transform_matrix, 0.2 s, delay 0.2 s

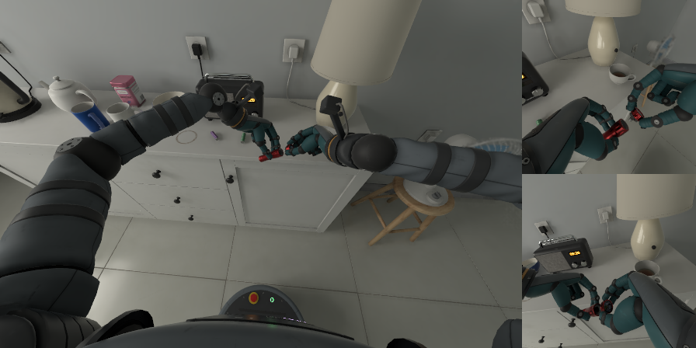R 486 -49 129, 18 69 -69, 95 -32 -6, 18, tips 15 30 124, 23 62 125, 6 63 125, -10 42 56, -22 41 51. L 504 4 88, -41 -43 -80, -87 44 22, 16, tips 15 -31 124, 24 -62 125, 7 -62 124, -10 -43 56, -22 -42 51. Camera 130 6 468, 61 5 -79, 8 -100 0
right matrix: 0.263 0.947 0.185 0.486 0.646 -0.316 0.695 -0.049 0.716 -0.064 -0.695 0.129; gripper: 0.018; thumb: 0.015 0.030 0.124; index: 0.023 0.062 0.125; middle: 0.006 0.063 0.125; ring: -0.010 0.042 0.056; little: -0.022 0.041 0.051
left matrix: -0.258 -0.874 -0.412 0.504 -0.790 0.436 -0.430 0.004 0.556 0.215 -0.803 0.088; gripper: 0.016; thumb: 0.015 -0.031 0.124; index: 0.024 -0.062 0.125; middle: 0.007 -0.062 0.124; ring: -0.010 -0.043 0.056; little: -0.022 -0.042 0.051

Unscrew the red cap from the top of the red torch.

right matrix: 0.264 0.947 0.184 0.482 0.645 -0.315 0.696 -0.062 0.717 -0.064 -0.694 0.143; gripper: 0.003; thumb: 0.015 0.042 0.121; index: 0.023 0.057 0.123; middle: 0.006 0.056 0.122; ring: -0.011 0.042 0.056; little: -0.021 0.041 0.051
left matrix: -0.170 -0.972 -0.163 0.530 -0.786 0.234 -0.572 0.022 0.594 0.030 -0.804 0.087; gripper: 0.001; thumb: 0.019 -0.052 0.117; index: 0.022 -0.052 0.121; middle: 0.006 -0.053 0.121; ring: -0.010 -0.043 0.055
